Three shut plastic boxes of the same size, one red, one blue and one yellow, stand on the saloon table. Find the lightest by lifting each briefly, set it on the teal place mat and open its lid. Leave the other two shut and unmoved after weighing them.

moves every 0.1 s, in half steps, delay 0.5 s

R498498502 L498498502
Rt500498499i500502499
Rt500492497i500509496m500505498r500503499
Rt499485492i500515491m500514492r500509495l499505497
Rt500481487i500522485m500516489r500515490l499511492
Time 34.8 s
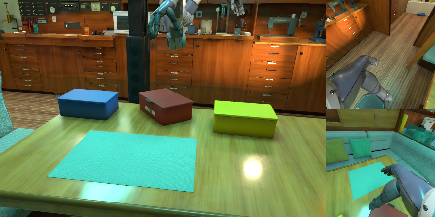C521 R507525500525589462417499444096t515488623i521606624m504606625r487607622l472604602e520540584 L608504634515589457430479431096t515512623i521394624m504394625r487393622l472396602e533513648

Rt501484487m500515488r500517488l498518484
Rt502490491i500510491m500509492r500511491l499513487
Rt499496496i500504496m500508494r500508494
Rr500506495l499504495
Rt498500499i500501499m500503498l500502497
R478512503502502500500t500500499l500501499
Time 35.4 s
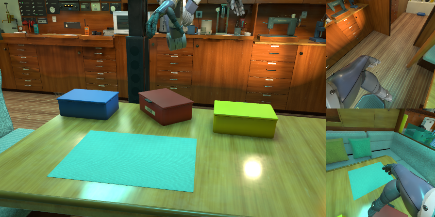C521 R507525499525589462417499444096t515477618i521616619m504615621r487612619l471607601e520540584 L608503634515589457431479431096t515512623i521394624m504394625r487393622l472396602e533513648

R446530503504506501500l500501500
R422546504504508501500l500501499
R410552504506510503500l500501499
R408554504506510503500
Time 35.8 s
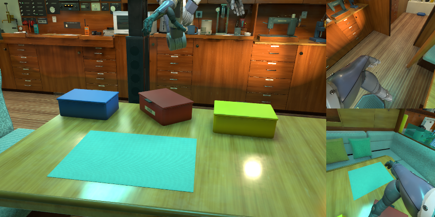C521 R507525499525589462417499444096t515464607i521629608m504629609r487629607l470623586e520540584 L608503634515589457430479431096t515512623i521394624m504394625r487393622l472396602e533513648

R410554504506510503500
R410554504506510503500
R410554504506512503500
R408554504506512503500
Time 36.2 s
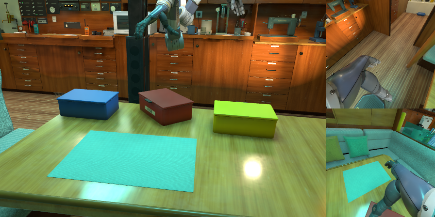C521 R498531500523590463415500447096t515464606i521630607m504630608r487631604l470624584e516542587 L608504634515589457431479431096t515512623i521394624m504394625r487393622l472396602e533513648

R408554504506510503500
R410552504507510505500
R410552504507510505500
R410554504504510503500 L499500504
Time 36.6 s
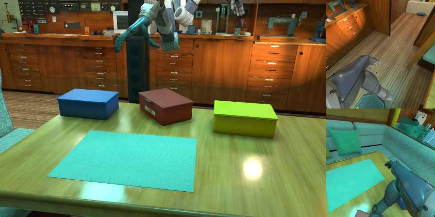C521 R480542500519592466412501452096t515464606i521630607m504630608r487631604l469625583e512543589 L608503634515589457430479431096t515512623i521394624m504394625r487393622l472396602e533513648

R410554504504512503500
R409552502506512503500
R407554502507510505500
R409554502507510505500
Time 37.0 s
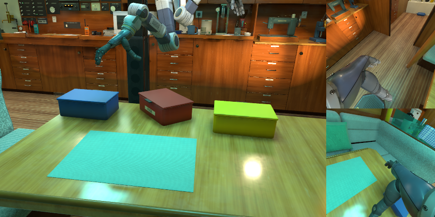C521 R458556501514595471408502460096t515464606i521630607m504630608r487631604l469625583e510543587 L608503634515589457430479431096t515512623i521394624m504394625r487393622l472396602e533513648

R409554502507510505500
R415558501506510503500
R422564502504510503500
R442568502503506504500
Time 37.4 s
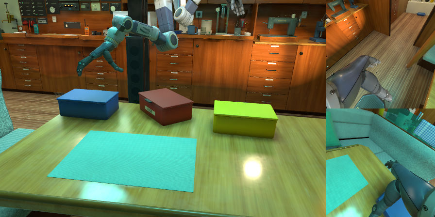C521 R438568501510596475405502468096t515464606i521630607m504630608r487631604l469625583e507541580 L608504634515589457430479431096t515512623i521394624m504394625r487393622l472396602e533513648

R468570502503504504500
R486552502
R496522501
hold
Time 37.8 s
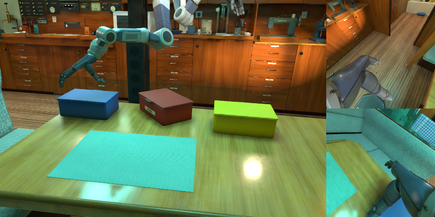C521 R419581501507598480403501474096t515464606i521630607m504630608r487631604l469625583e500537570 L608504634515589457430479431096t515512623i521394624m504394625r487393622l472396602e533513648

hold
hold
hold
hold
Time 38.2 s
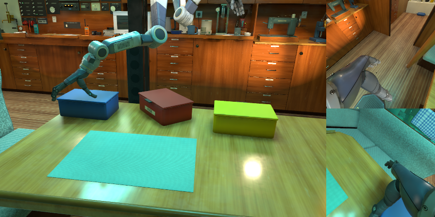C521 R410595502505598482402501478096t515464606i521630607m504630608r487631604l469625583e494534567 L608504634515589457430479431096t515512623i521394624m504394625r487393622l472396602e533513648

R498498502
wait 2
R499502504
R503524504
R505552505
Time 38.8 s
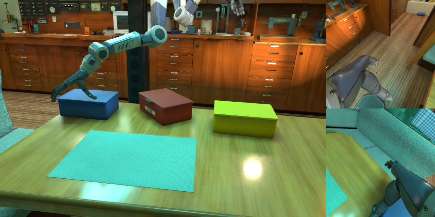C521 R410596501504598481402500478096t515464606i521630607m504630608r487631604l469625583e493534567 L608504634515589457430479431096t515512623i521394624m504394625r487393622l472396602e533513648

R503564506
R501560508
R502546512
R503532520
R506516533
R508506547
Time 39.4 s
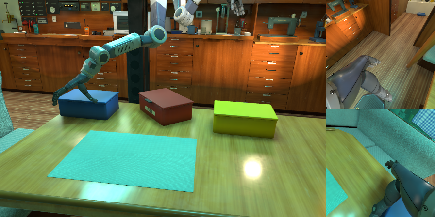C521 R411599502504598481402500478096t515464606i521630607m504630608r487631604l469625583e493535567 L608504634515589457431479431096t515512623i521394624m504394625r487393622l472396602e533513648

R510500557
R513500565
R513500567t500499500
R513500565
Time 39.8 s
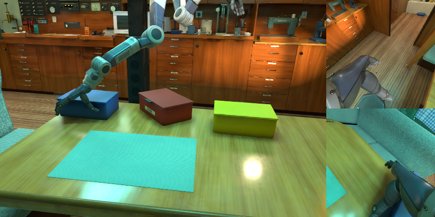C521 R411611503504598481402500478096t515464606i521630607m504630608r487631604l469625583e490535568 L608504634515589457430479431096t515512623i521394624m504394625r487393622l472396602e533513648

R513500565
R511500565
R511500565t499500500
R512500561t498500500
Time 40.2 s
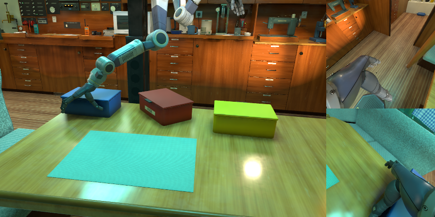C521 R413613514504598482402500478096t515464606i521630607m504630608r487631604l469625583e496540578 L608504634515589457431479431096t515512623i521394624m504394625r487393622l472396602e533513648

R508500547t499500500
R504498534
R502498518
Rt500500499
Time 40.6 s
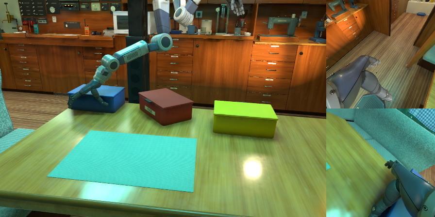C521 R416613529504598482402500478096t516464607i521630607m504630608r487631604l469625583e501544590 L608504634515589457431479431096t515512623i521394624m504394625r487393622l472396602e533513648

hold
hold
hold
hold
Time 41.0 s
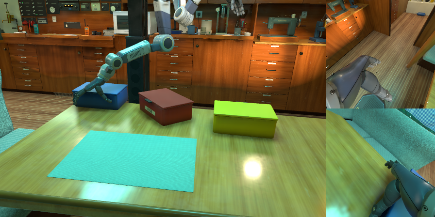C521 R418613539504598481402500478096t515464607i521630607m504630608r487631604l469625583e504546601 L608504634515589457431479431096t515512623i521394624m504394625r487393622l472396602e533513648

R500502500l500499501
hold
hold
R498500502
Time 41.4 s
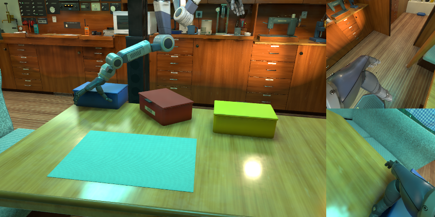C521 R419613540504598482402500478096t515464606i521630607m504630608r487631604l469625583e504546601 L608504634515589457430479431096t515512623i521394624m504394625r487393622l472396602e533513648

hold
R498494502
R497468492
R496438486498504498500
R496416497493514493500l500501499
R498410514490524485500
R500420528485536478500
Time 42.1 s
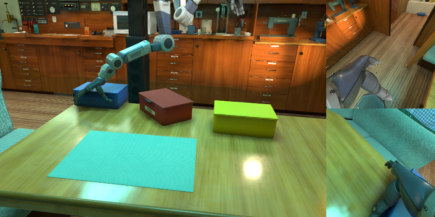C521 R419613540504598482402500478096t515464606i521630607m504630608r487631604l469624584e504546601 L608504634515589457431479431096t515512623i521394624m504394625r487393622l472396602e533513648

R501436538480544472500
R502448542478548471500
R502456544478550471500
R502460548478550471500
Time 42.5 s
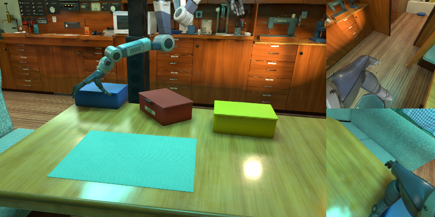C521 R418604538505598480402501481096t515464606i521630607m504630608r487631604l469624584e504546602 L608504634515589457430479431096t515512623i521394624m504394625r487393622l472396602e533513648

R505462552480550468500
R508466563477548467500
R512474575475544465500
R516484593475538465500
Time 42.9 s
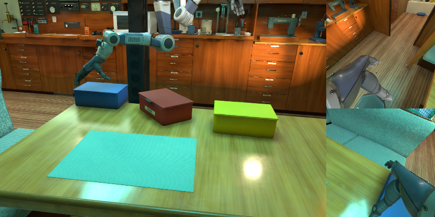C521 R419586545514592463403519512096t515464606i521630607m504630608r487631604l469625583e504546602 L608504634515589457431479431096t515512623i521394624m504394625r487393622l472396602e533513648

R520492604475534465500
R523498610475532465500
R522502608475530467500
R521502598478528471500e489500459
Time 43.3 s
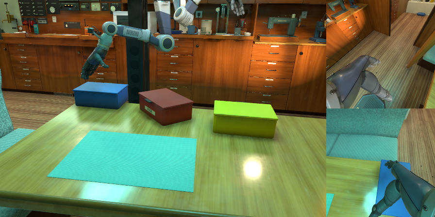C521 R420578553516582445417541538096t515464606i521630607m504630608r487631604l469625583e504546603 L608504634515589457431479431096t515512623i521394624m504394625r487393622l472396602e533513648

R519502584480524474500e465496418
R523512566481522476500e456492415
R520528546477524481500e490498483
R516540528474524487500e515502518
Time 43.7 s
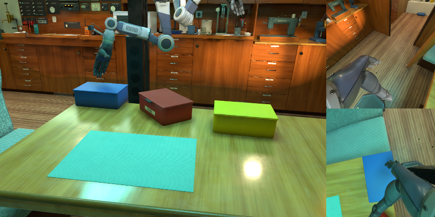C521 R425575573516566427444568548096t515464606i521630607m504630608r487631604l469625583e506546607 L608504634515589457431479431096t515512623i521394624m504394625r487393622l472396602e533513648

R515548522473524492500e507498489
R514564498471526498500e488490439
R514580472470528502500e491486429
R515584464472526502500
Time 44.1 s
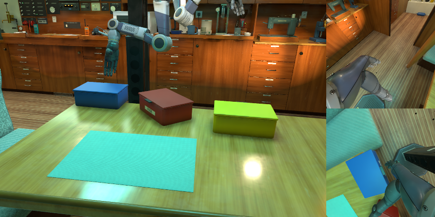C521 R430575594510547413473586543096t515464606i521630607m504630608r487631604l469625583e500545595 L608504634515589457430479431096t515512623i521394624m504394625r487393622l472396602e533513648

R514576468474524501500
R510548483484516502500
R503516496
hold
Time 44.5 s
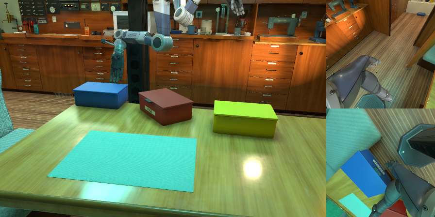C521 R432583597498530405485594530096t515464606i521630607m504630608r487631604l469625583e501544591 L608504635515589457431479431096t515512623i521394624m504394625r487393622l472396602e533513648

hold
hold
hold
R498522500
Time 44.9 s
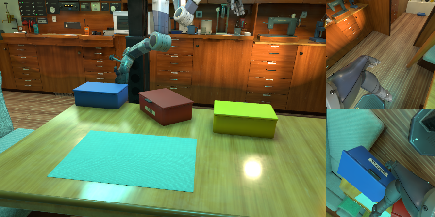C521 R435600589479508403486598511096t515464606i521630607m504630608r487631604l469625583e499542582 L608504634515589457430479431096t515512623i521394624m504394625r487393622l472396602e533513648

R499542496t500503504i500495504m500495504r500495504l501497504
R499544492t500504505i500494505r500494505l501496505
R496536486m500495504l501496505e508504517
R496522484t500503503i500497503m500497503r500497503l501497504e512502513
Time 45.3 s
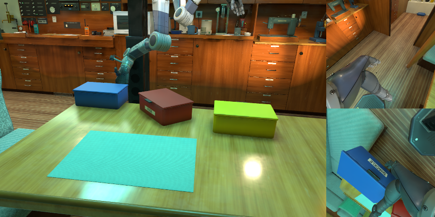C521 R435600590478509403486598512096t515464606i521630607m504630608r487631604l469625583e499542582 L608504634515589457431479431096t515512623i521394624m504394625r487393622l472396602e533513648

R496510486t500502501i500499500m501500500e508500503
R497502490t500504502i500497502m500498501e503500496
R497500494t500501500i500499500m500499500r500499500
Ri500499501
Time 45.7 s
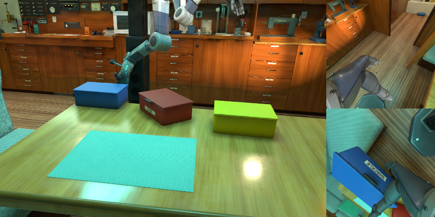C521 R435606588479508403486598512096t515465608i521627609m504628610r487629606l470624585e499543584 L608504634515589457430479431096t515512623i521394624m504394625r487393622l472396602e533513648

Rt500505503i500497502m500498501
Rt500500501i500498502m500498503r500497503l501498502
Rt500502502i500496503m500496504r500496504l501496504
Rt500501501i500497503m500496504r500495504
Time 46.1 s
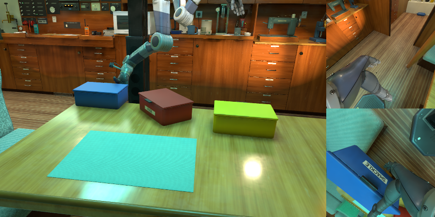C521 R434610585479509403486598512096t515469612i521623612m504625613r487625610l471620590e501543586 L608504634515589457431479431096t515512623i521394624m504394625r487393622l472396602e533513648

Rt500503502i500496503m500494504r500494504l500495504
Rt500503502i500495503m500494504r500494504l500495504
Rt500503502i500494504m500494504r500494503l500495504
Rt500503502i500495503m500494503r500494503l500494504
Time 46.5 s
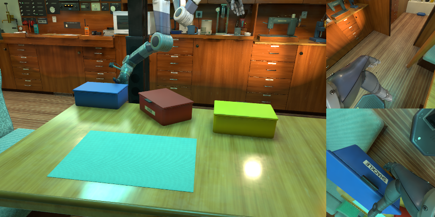C521 R434610585478509403486598512096t515473614i521620615m504622615r487623611l471619590e501543585 L608504634515589457430479431096t515512623i521394624m504394625r487393622l472396602e533513648

Rt500504502i500495503m500494503r500495503l500495504
Rt500504502i500494503m500494503r500496503l500495504
Rt500504502i500499501m500495502r500496502l500496503
Rt500503502i500500499m500495501r500495501l500495503
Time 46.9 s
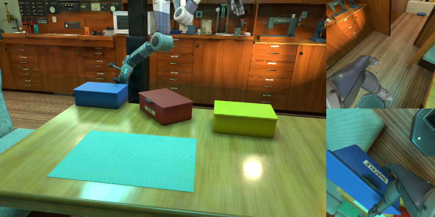C521 R434610585478509403486598512096t515475616i521616618m504617619r488617616l472614595e501543585 L608504634515589457430479431096t515512623i521394624m504394625r487393622l472396602e533513648

Rt500505503i500500499m500495500r500494501l500496502
Rt500505503m500495500r500494500
Rt500506502i500501499m500495500r500494500l500501500
Rt500506502i500502499m500494500r500495500
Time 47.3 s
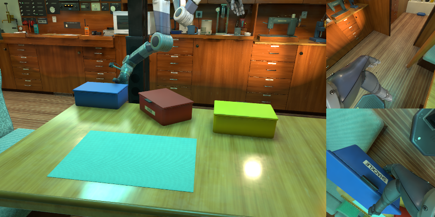C521 R434610585478509403486598512096t515479618i521611622m504609624r488610620l472608600e501543585 L608504634515589457430479431096t515512623i521394624m504394625r487393622l472396602e533513648

Rt500506502m500499500r500494500
Rt501510503i500499500m500498500r500503500l500498501
Rt501522505i500492503m500494501
Rt500532504i500486505m500489501r500503500
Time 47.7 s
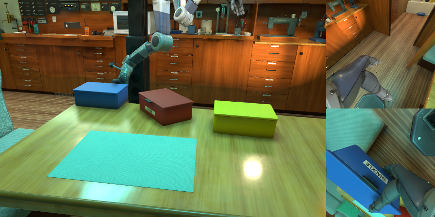C521 R434610585478509403486598512096t515484621i521610621m504603625r488604622l472601604e501543585 L608504634515589457430479431096t515512623i521394624m504394625r487393622l472396602e533513648

Rt500532503i500486504m500487501r500499500
Rt500529502m500485500r500497501
Rr500499501
Rt499526501i500487503m500484499
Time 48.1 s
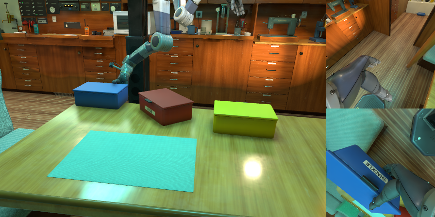C521 R434610585478509403486598512096t515490624i521612620m504601625r488598621l472602603e501543585 L608504634515589457430479431096t515512623i521394624m504394625r487393622l472396602e533513648

Rm501484500r500497500
hold
R498500500
R498492500t498526501r500502500
R498480500
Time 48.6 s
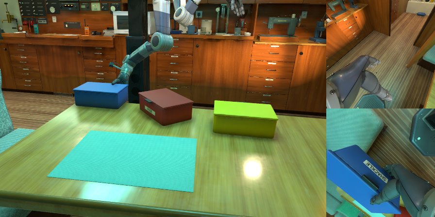C521 R434610585478509403486598512090t516499626i521607622m504601626r488600622l472601604e501543585 L608504634515589457431479431096t515512623i521394624m504394625r487393622l472396602e533513648

R498464498
R498452498t499523501r500495501
R500446498
R500450498
R498470500
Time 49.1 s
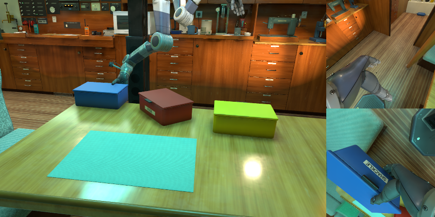C521 R434609585478510403487598513088t515500626i521607622m504601625r488600622l472601604e501543585 L608504634515589457431479431096t515512623i521394624m504394625r487393622l472396602e533513648

R498488500
hold
hold
Rt498523501i500486504m501482500
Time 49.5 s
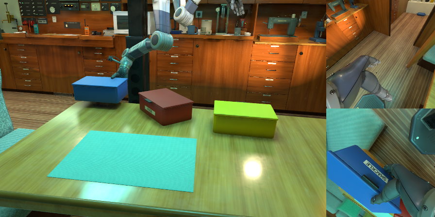C521 R434601584478510403487598513088t515501626i521607621m504601625r487600622l472601604e501541579 L608504634515589457430479431096t515512623i521394624m504394625r487393622l472396602e533513648

hold
hold
hold
hold
R499524504t497522501
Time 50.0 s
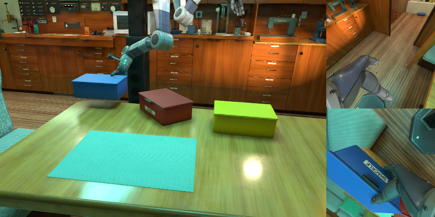C521 R434597584479510403487598513088t515501626i521607621m504601625r487600622l472601604e501540578 L608504634515589457430479431096t515512623i521394624m504394625r487393622l472396602e533513648

R499548506
R501550508
R501542508
R501530504
R500520502t498516501i500489503m501487500r500497501
R498510502t499505500i500496501m500495500r500499500
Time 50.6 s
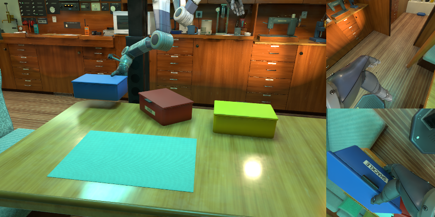C521 R434597584479510403487598513089t515501626i521608622m504601625r487600622l472601604e501541579 L608504634515589457430479431096t515512623i521394624m504394625r487393622l472396602e533513648

Rt500500501i500501499m500501500r500501500l500501499
Rt500500501i500504498m500504500r500503500l500502498
Rt500500501i500505497m500505500r500505500l500504498
Rt500501500i500505497m500505499r500505499l500505497
